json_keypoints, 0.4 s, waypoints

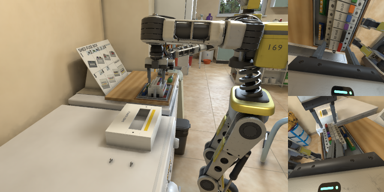R 440 -94 955, 2 93 -37, 100 -3 0, 3. L 415 46 955, 0 0 -100, -99 -16 0, 61. Base. Camera 100 948 1277, 36 -85 -39, -92 -39 -1
{"right": {"points": [437.1, -205.2, 1000.3, 428.7, -93.6, 955.4, 451.3, -94.2, 955.4]}, "left": {"points": [415.6, 46.6, 1074.6, 375.3, 39.9, 954.7, 455.4, 52.6, 954.5]}, "base": [0.0, 0.0, 0.000]}

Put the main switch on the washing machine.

{"right": {"points": [436.8, -204.1, 997.5, 426.6, -92.5, 952.6, 452.9, -93.1, 952.6]}, "left": {"points": [414.6, 46.9, 1071.4, 376.3, 40.4, 951.5, 452.4, 52.6, 951.3]}, "base": [-0.1, 0.0, 0.000]}
